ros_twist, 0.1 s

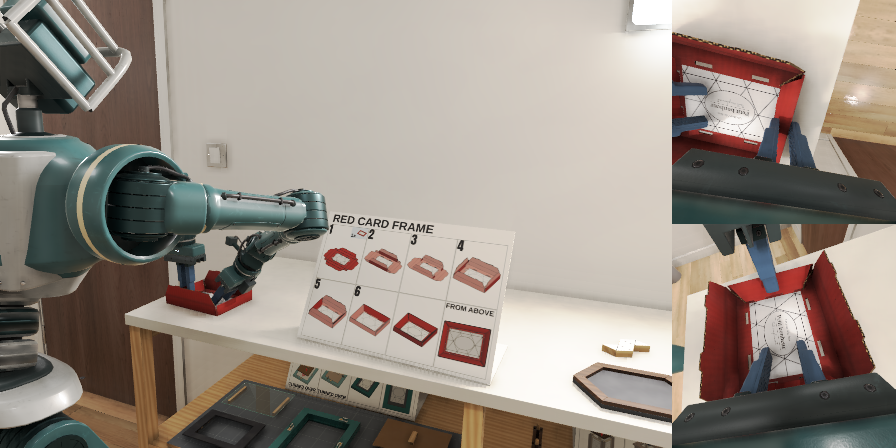R 489 30 817, -1 66 -75, 100 1 0, 36. L 488 149 826, 0 -5 -100, -1 100 -5, 15. Base. Camera -461 -854 1287, 85 48 -21, 50 -87 1

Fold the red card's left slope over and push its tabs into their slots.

right_twist: {linear: {x: 0.000, y: 0.000, z: 0.000}, angular: {x: 0.00, y: 0.00, z: 0.00}}
right_gripper: {position: 0.035}
left_twist: {linear: {x: 0.000, y: 0.015, z: -0.010}, angular: {x: 0.05, y: -0.01, z: 0.00}}
left_gripper: {position: 0.012}
cmd_vel: {linear: {x: 0.000, y: 0.000}, angular: {z: 0.00}}
